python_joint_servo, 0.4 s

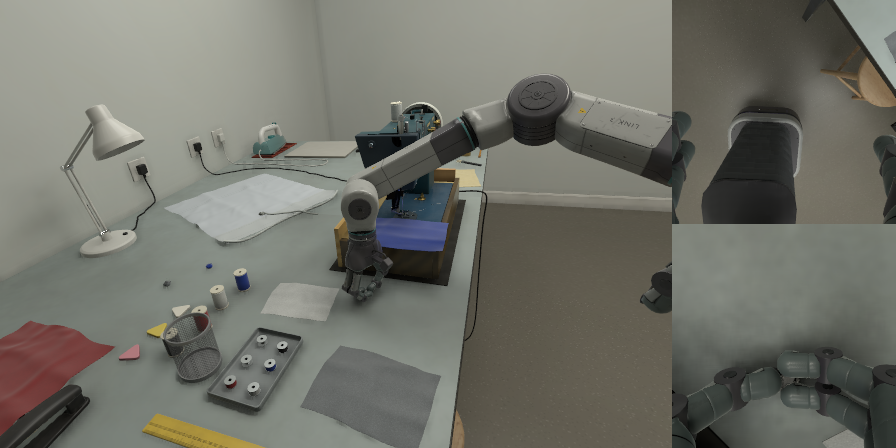R joints -15 114 -5 66 -52 65 137, 552 -690 761, 0 0 -100, 96 28 0, 0, tips 0 -10 127, 12 4 128, -12 5 128. L joints 136 2 -75 77 114 -109 173, 557 -96 1106, 0 0 -100, 0 -100 0, 126, tips 0 75 145, 12 -74 147, -12 -74 147. Torso joints 106. Camera 839 -59 1290, -31 -84 -44, -92 39 -11
right.servo_j([-0.254, 1.989, -0.079, 1.152, -0.913, 1.130, 2.398])
right.gripper.move(0.000)
right.move_thumb(0.000, -0.010, 0.127)
right.move_index(0.012, 0.004, 0.128)
right.move_middle(-0.012, 0.005, 0.128)
left.servo_j([2.377, 0.036, -1.316, 1.352, 1.998, -1.910, 3.023])
left.gripper.move(0.126)
left.move_thumb(0.000, 0.075, 0.145)
left.move_index(0.012, -0.074, 0.147)
left.move_middle(-0.012, -0.074, 0.147)
torso.move(0.106)

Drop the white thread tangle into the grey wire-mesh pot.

right.servo_j([-0.216, 1.994, -0.095, 1.156, -0.918, 1.152, 2.400])
right.move_thumb(0.000, -0.011, 0.129)
right.move_index(0.012, 0.004, 0.129)
right.move_middle(-0.012, 0.005, 0.129)
